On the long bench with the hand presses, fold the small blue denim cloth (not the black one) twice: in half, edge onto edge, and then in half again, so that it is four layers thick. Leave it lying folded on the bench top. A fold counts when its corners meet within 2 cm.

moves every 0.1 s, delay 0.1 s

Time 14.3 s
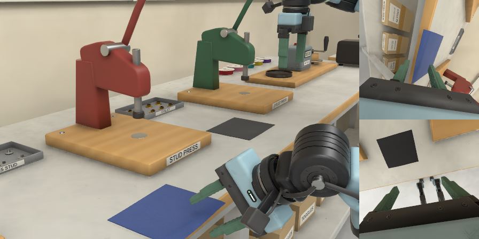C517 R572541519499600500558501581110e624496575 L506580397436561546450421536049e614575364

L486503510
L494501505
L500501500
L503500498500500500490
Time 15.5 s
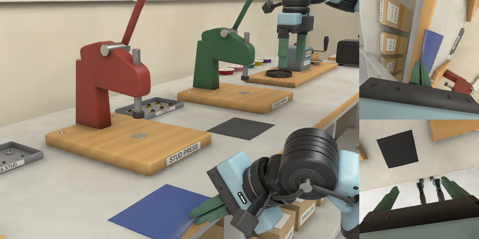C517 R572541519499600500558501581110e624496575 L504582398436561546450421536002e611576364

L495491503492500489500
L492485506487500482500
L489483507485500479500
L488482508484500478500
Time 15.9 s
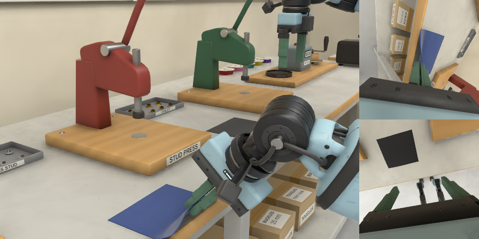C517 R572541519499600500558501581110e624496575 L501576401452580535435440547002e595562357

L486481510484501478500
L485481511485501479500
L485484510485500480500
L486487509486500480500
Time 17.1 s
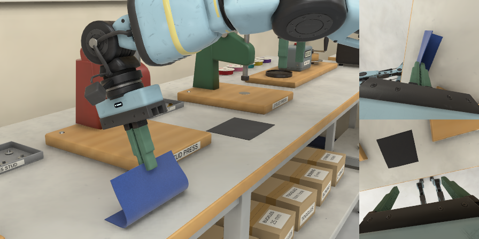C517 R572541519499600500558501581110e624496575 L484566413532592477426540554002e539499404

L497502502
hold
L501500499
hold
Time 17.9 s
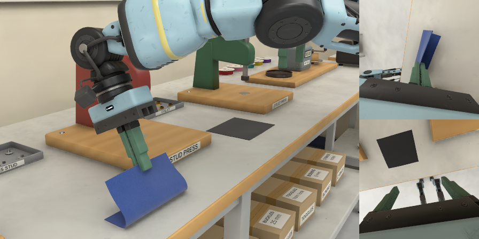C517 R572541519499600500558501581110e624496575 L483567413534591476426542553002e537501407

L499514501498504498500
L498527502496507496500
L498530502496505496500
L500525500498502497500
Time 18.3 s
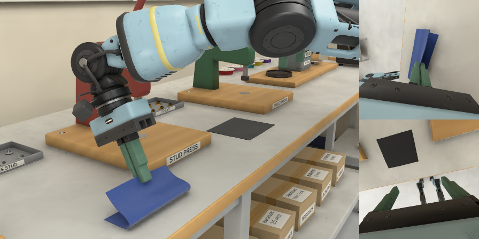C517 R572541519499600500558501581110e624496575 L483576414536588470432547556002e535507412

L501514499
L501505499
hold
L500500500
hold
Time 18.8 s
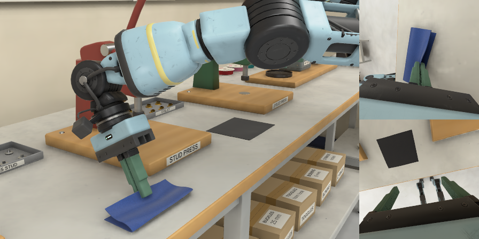C517 R572541519499600500558501581110e624496575 L483580414537588469433548556002e535510413

L499499501
L498498502499500500510
L497497503499500500508
L495496504500500500514
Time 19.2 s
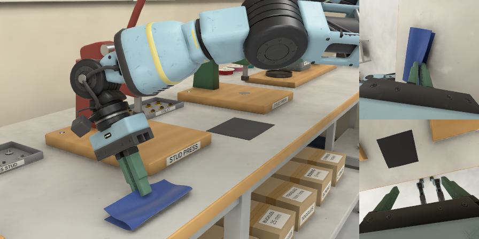C517 R572541519499600500558501581110e624496575 L482579415537587469433549556012e534510415

L492489507504500504500
L490483508507499509517
L493485505507496511500
L499493501505492510505
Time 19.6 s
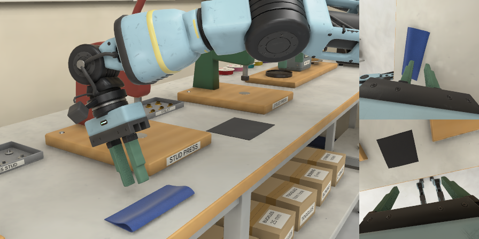C517 R572541519499600500558501581110e624496575 L479574417530592475428539558028e535507413

L502498498502485510500
L503499496500479511505
L504499495500473512500
L505498494500468512504e513487474
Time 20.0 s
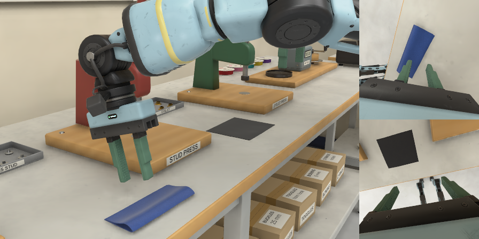C517 R572541519499600500558501581110e624496575 L480572416518597485408523533038e540499398

L506498493500463511500
L506499494500461510504
L506500493500460509500
L505499493500460508504
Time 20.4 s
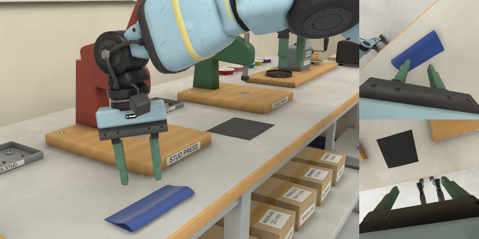C517 R572541519499600500558501581110e624496575 L482572412509599493403507478046e546496388

L505499493501462507500
L505499494502465506505
L504499495503469505500
L503499496502474504500
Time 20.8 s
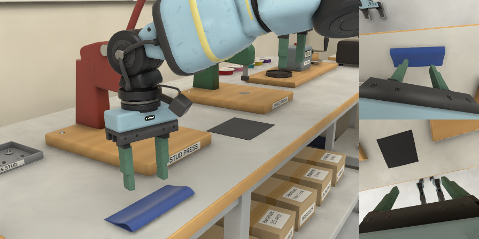C517 R572541519499600500558501581110e624496575 L484571410503600498423501436055e550496381

L502500497501485502500
L501500499501495501500
hold
hold
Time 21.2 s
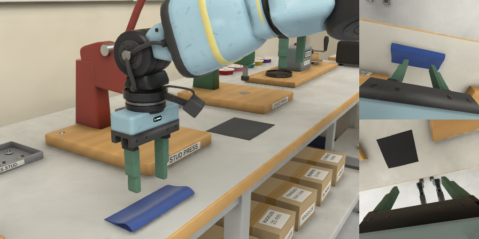C517 R572541519499600500558501581110e624496575 L485571409500600500436500423055e553496377

L497516495500499500500
L495531491499498500500
L496532492
L498521498500502500500
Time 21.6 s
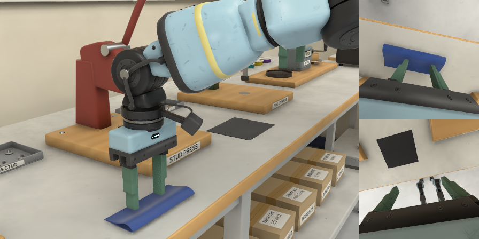C517 R572541519499600500558501581110e624496575 L483580406500600500438500422055e551500379

L501510501501512500500
L504507501501524500500
L505507502500532499500e502502497
L505506502500536499500
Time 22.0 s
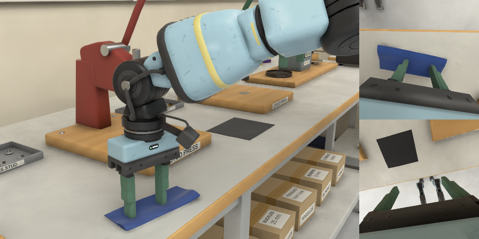C517 R572541519499600500558501581110e624496575 L484582407499600500418499443055e551501378

L506506502500537499500
L506507502500537499500
L506507501500538499500
L507506501500538498500
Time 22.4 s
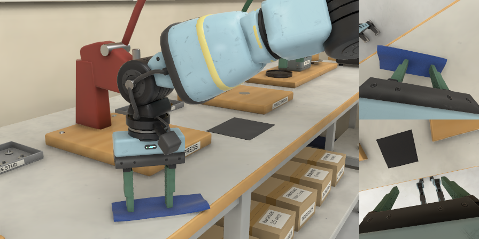C517 R572541519499600500558501581110e624496575 L485582408499600500400499494054e552502376

L507506501500539499500
L506507501500538499500
L506506502499535499500
L505506501499529499500
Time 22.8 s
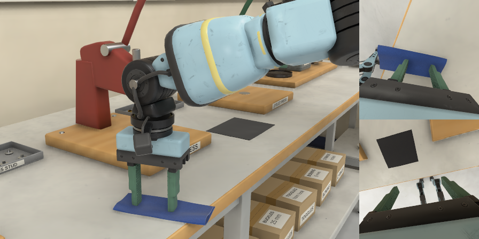C517 R572541519499600500558501581110e624496575 L487582409499600500411499545054e553504374

L504507500500518499500
hold
hold
hold
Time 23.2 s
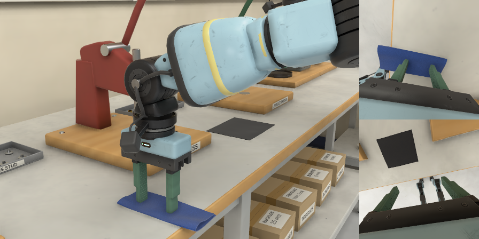C517 R572541519499600500558501581110e624496575 L488582410499600501419499559054e553505374

L504492497501501501500
L506480496502501503497
L508480495504500506500
L510490496506501507500
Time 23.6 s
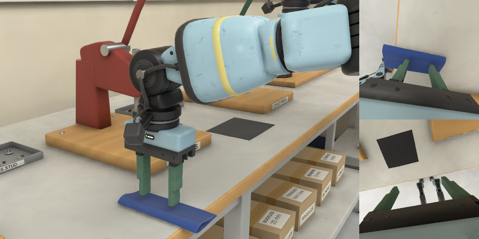C517 R572541519499600500558501581110e624496575 L490575408494600504419493559051e559511366

L510497497506501508500e524577480
L508498497506500508500e522573491
L510498493506499509500e525564496
L516497489509500513500
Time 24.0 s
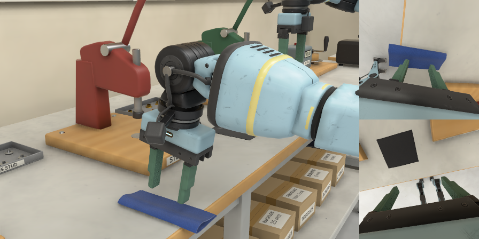C517 R572541519499600500558501581110e624496575 L494574406482597514421477558051e569541361

L521497484512499516500
L523498481513499518500e556551497
L524497481514499520500e561546501
L526496481515499521500
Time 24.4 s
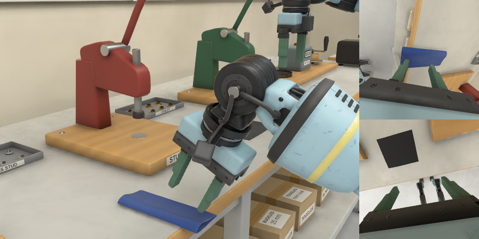C517 R572541519499600500558501581110e625495575 L503573399457585531431447550051e591565360

L518498487510500514500
L506499495504500506500
hold
hold
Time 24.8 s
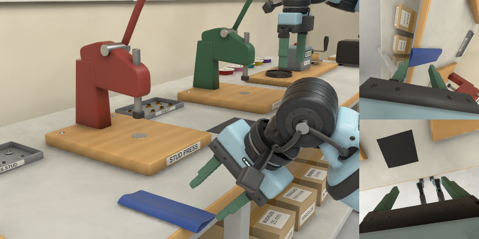C517 R572541519499600500558501581110e624496575 L508572395446575539439434544051e602573363

hold
hold
L502510499504500506500
L503520498508500512500
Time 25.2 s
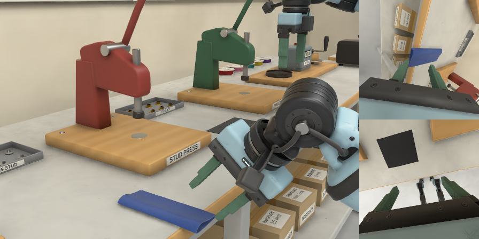C517 R572541519499600500558501581110e624496575 L508574395444573540441431543051e605575365

L502521499508500511500
L498515502506500507500
L489511508503500504500
L481508514
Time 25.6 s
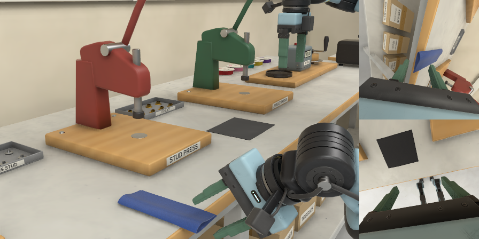C517 R572541519499600500558501581110e624496575 L507581396436562546450421536051e611583372

L482504513
L489502507500500500497
L497500502
L502500499500500500489
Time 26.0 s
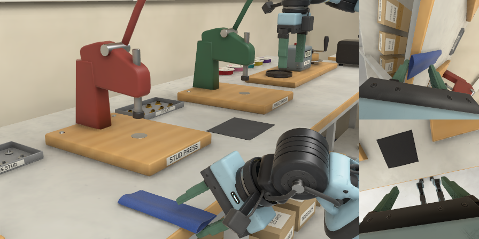C517 R572541519499600500558501581110e624496575 L502582400436561547450421536048e607583372

L505500497
L506499496500500500477
L505499496
L504499497500500500475
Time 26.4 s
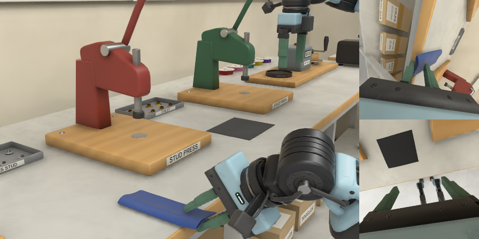C517 R572541519499600500558501581110e624496575 L504582398436561546450421536016e609583372

hold
hold
hold
L500502500498500497500
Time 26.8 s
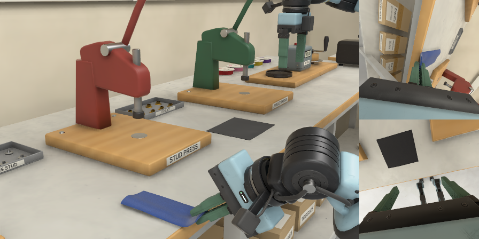C517 R572541519499600500558501581110e624496575 L504581398436561547451420536003e609583372

L496493502493500490500e478485487
L492483505488500483500
L489479507485500479500
L488480508485500478500
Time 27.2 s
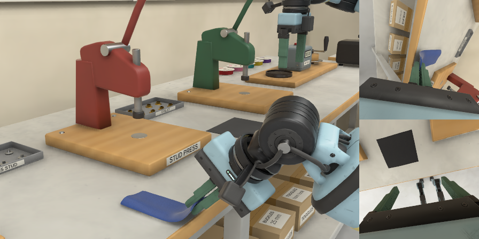C517 R572541519499600500558501581110e624496575 L501575400450579536436438546003e594571364

L487483510485501478500
L487487510485501479500
L487491509486500482500
L488494509488500484500
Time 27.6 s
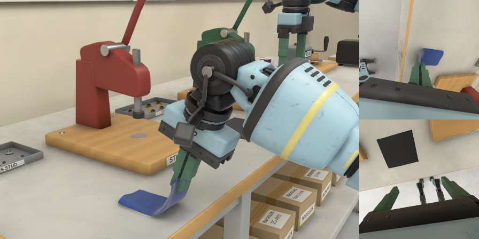C517 R572541519499600500558501581110e624496575 L496569404477596517422472556003e572545360

L489495508490501486500
L490497505491500488500
L490499503492499489500e475417521
L490500504492499489500e476433532
